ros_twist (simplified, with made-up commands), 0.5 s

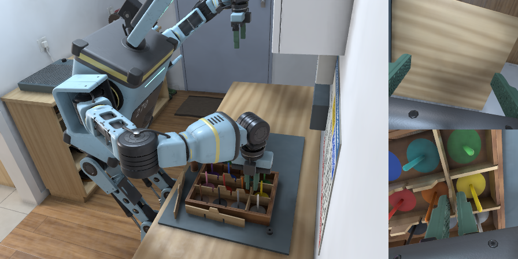R 567 -246 62, 0 -1 -100, 100 0 0, 11. L 401 344 308, 0 0 -100, 0 100 0, 110. Base. Camera 700 -957 751, -33 77 -55, 94 33 -9

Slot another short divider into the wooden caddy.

right_twist: {linear: {x: -0.083, y: -0.020, z: 0.089}, angular: {x: 0.00, y: -0.01, z: 0.09}}
right_gripper: {position: 0.015}
left_twist: {linear: {x: 0.000, y: 0.000, z: 0.000}, angular: {x: 0.00, y: 0.00, z: 0.00}}
left_gripper: {position: 0.110}
cmd_vel: {linear: {x: 0.000, y: 0.000}, angular: {z: 0.000}}
